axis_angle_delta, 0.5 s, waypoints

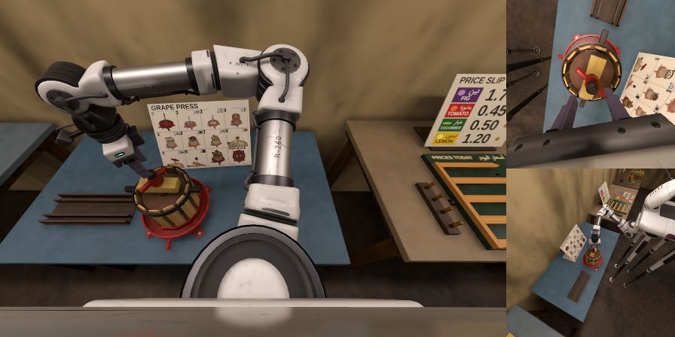R 529 301 1077, 1 -3 -100, 87 50 -1, 50. Base. Head 0 54. Camera 243 0 1466, 58 0 -81, 0 -100 0

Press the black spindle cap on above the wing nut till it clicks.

position: -2.8 -2.1 7.7; rotation: -0.72 -0.65 0.25 0.2
